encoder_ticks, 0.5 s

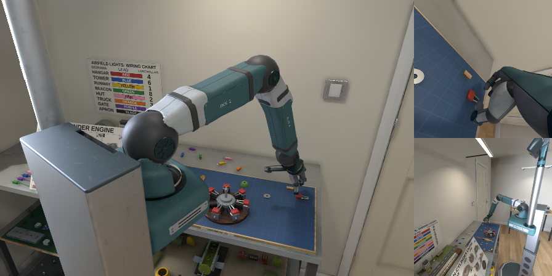R joints 8 72 85 -16 -26, 680 -89 57, 5 -27 -96, 98 21 -1, 21, tips 17 22 106, 17 72 108, 6 44 74. Torso joints 838. Base. Camera -278 -458 794, 66 59 -47, 66 -75 -1
2139,2862,3019,1866,1755,21,17,22,106,17,72,108,6,44,74,838,0,0,2048

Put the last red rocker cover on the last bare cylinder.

2138,2911,2991,1769,1590,21,16,22,106,17,72,108,6,44,74,839,0,0,2048
